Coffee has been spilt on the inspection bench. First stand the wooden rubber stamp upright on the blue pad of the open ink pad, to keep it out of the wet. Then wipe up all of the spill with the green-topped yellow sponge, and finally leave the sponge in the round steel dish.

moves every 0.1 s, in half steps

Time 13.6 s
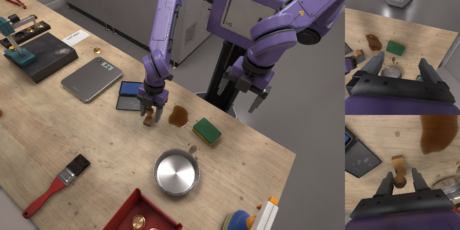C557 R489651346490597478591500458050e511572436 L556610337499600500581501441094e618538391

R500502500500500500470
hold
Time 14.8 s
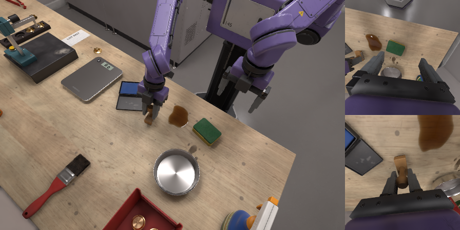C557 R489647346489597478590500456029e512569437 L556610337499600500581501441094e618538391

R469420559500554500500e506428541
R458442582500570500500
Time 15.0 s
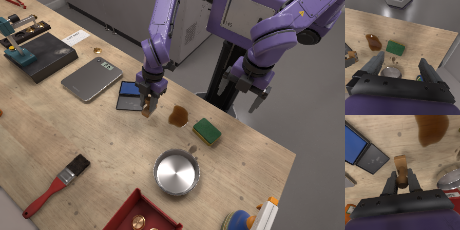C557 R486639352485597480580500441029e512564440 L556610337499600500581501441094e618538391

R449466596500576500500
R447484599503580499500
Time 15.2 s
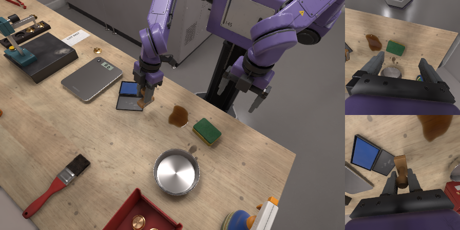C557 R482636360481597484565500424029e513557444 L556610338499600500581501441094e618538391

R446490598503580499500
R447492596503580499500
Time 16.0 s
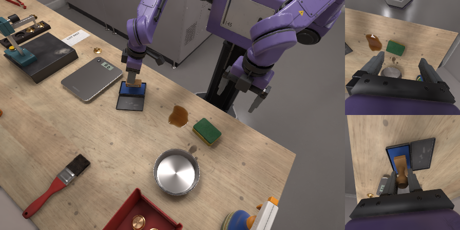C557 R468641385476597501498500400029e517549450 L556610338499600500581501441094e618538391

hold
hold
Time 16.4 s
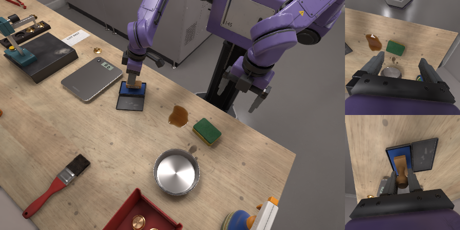C557 R468644385476597501497500400029e517550449 L556610338499600500581501441094e618538391

hold
R498502499
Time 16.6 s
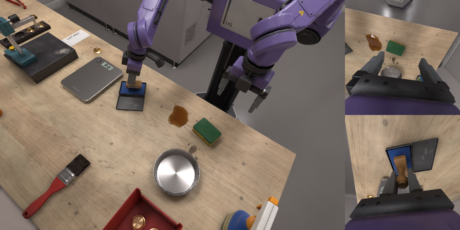C557 R468644385476597501497500400029e517550449 L556610337499600500581501441094e618538391

R496506502
R493510503
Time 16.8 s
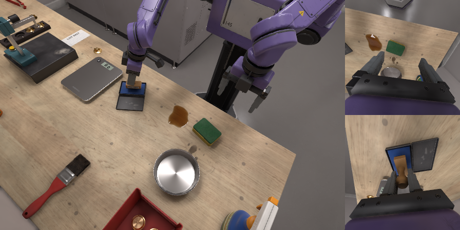C557 R468645385476597501497501400029e517550449 L556610337499600500581501441094e618538391

R492512505
R495512504
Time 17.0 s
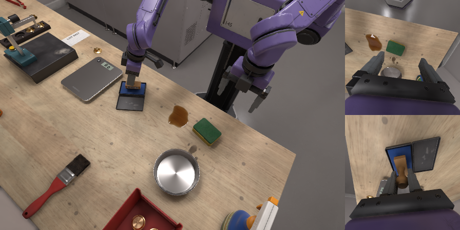C557 R467646386476597501497501400029e516550449 L556610337499600500581501441094e618538391

R496512502
R500514500
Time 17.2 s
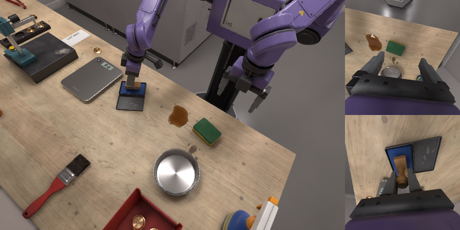C557 R467647386476597501497500400029e516551448 L556610337499600500581501441094e618538391

R500514500
R500514500
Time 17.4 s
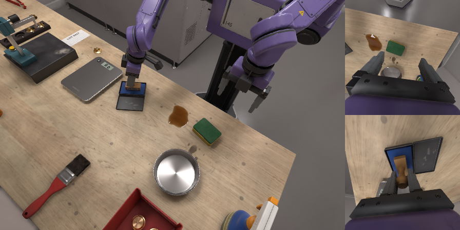C557 R467648386476597501497500400029e516551448 L556610337499600500581501441094e618538391

R500512500
R500500500
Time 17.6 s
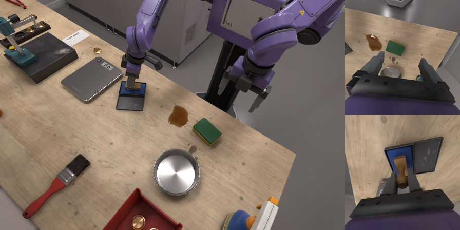C557 R467648386476597501497500400029e515552448 L556610338499600500581501441094e618538391

hold
hold
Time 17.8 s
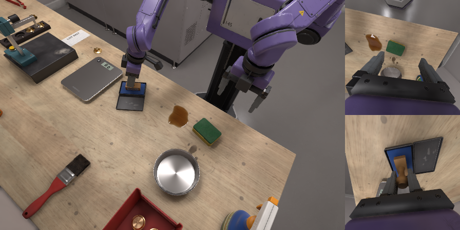C557 R467648386476597501497501400029e516552448 L556610337499600500581501441094e618538391

hold
hold
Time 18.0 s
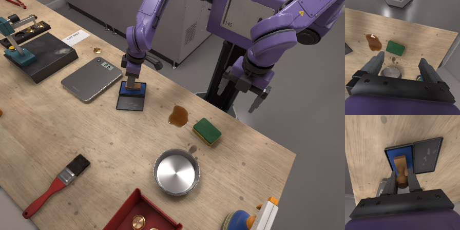C557 R467648386476597501497501400029e516551448 L556610337499600500581501441094e618538391

hold
R500500500500502500533
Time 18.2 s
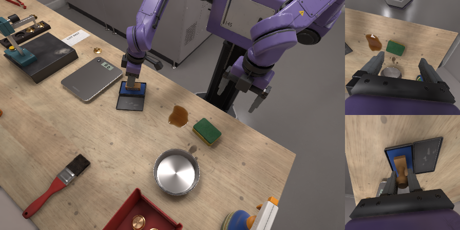C557 R467648386476597501497500400034e516551448 L556610337499600500581501441094e618538391

hold
hold
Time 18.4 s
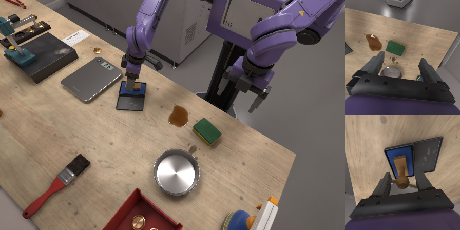C557 R467648386476597501496501400062e516552448 L556610337499600500581501441094e618538391

hold
hold
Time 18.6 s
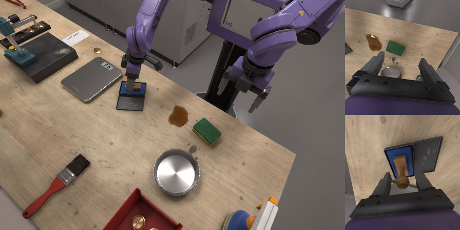C557 R467648386476597502496501400062e516552448 L556610337499600500581501441094e618538391

hold
R507478516500500500532 L493518496509480493500
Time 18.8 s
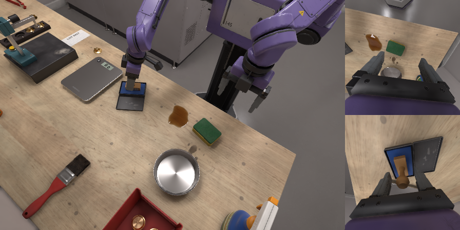C557 R467648386476597502496501400062e516552448 L556610337499600500581501441094e618538391

R515454530 L488538493519458488500
R526432546 L483550494527442486500
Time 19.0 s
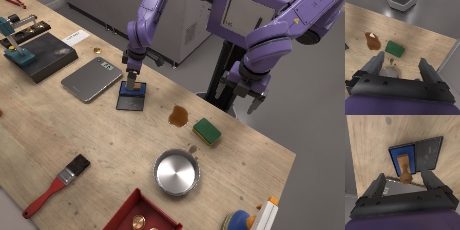C557 R468644389476597501496500400094e517549450 L555614337503600507588501453094e615540389

R535422554 L482552499532436486500
R540412561 L481548500532434489500
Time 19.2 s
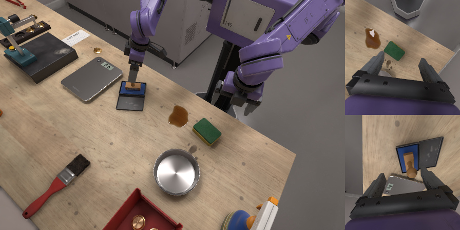C557 R471637393476597501496500400094e520543455 L553618337504598517596501470094e611545385

R542406565 L481544500533434492500
R542406565 L479542499533434496500
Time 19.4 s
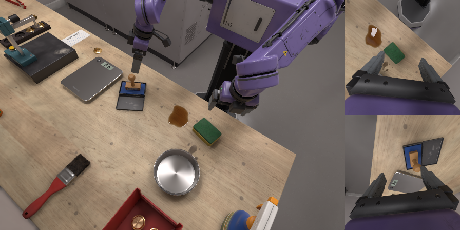C557 R474631397475597501496500400094e524538461 L552621337503597524599501485094e609550381

R541410564e540452585 L479542499535436500497
R539418556 L475542499536436503500
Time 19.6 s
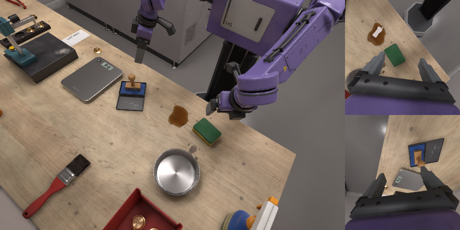C557 R478622404475597501496500400094e528533468 L549625337496593536600501508091e608554377

R535430547 L473542498535434505500
R524452531 L474542496534434509500
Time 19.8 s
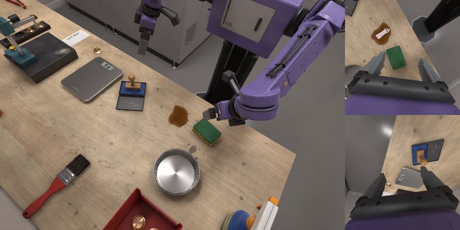C557 R480616408475597501496500400094e530531474 L547629336488589544596500527091e609558373

L475544494532434512497
L475548494530434516500
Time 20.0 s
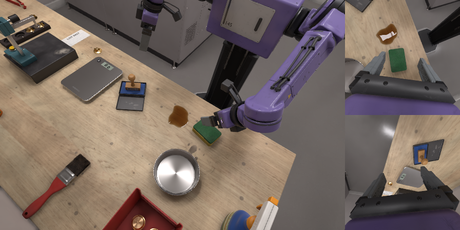C557 R481614409476597501496500400094e532530477 L545632336475584549589500545088e611560370

L478554494527438517500
L484556495520454514500
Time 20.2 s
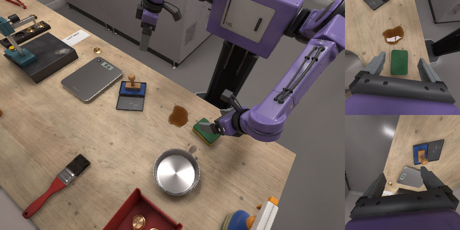C557 R481614409476597501496500400094e532530477 L543637335463578549580500560088e613561368

L492552498511472509500
L497536501
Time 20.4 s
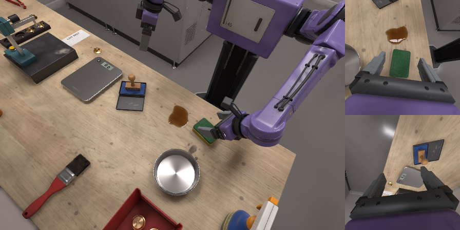C557 R481614409476597501496500400094e532530477 L543642335457576549575500566088e615562366

hold
L500506500
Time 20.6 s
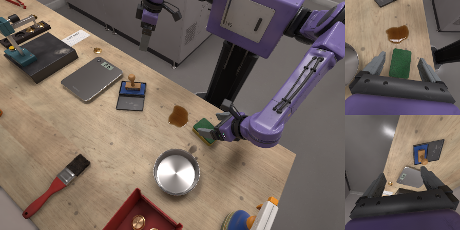C557 R481614409476597501496500400094e532530477 L543643335456576548574500567088e615563366

hold
hold
